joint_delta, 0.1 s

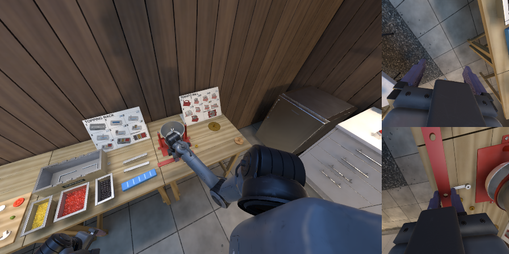R joints 4 2 31 98 -1 -102 -70, 397 -458 958, 0 0 -100, 63 -77 0, 28. L joints 30 -9 -20 70 10 -101 12, 568 59 1015, 0 0 -100, 0 -100 0, 94. Torso joints 616. Base. Head -74 48. Camera 182 -76 1748, 19 -64 -74, -96 -28 0

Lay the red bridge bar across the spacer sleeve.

R531518523505491459478494 L500500500499500500500500 B500500500 E501500
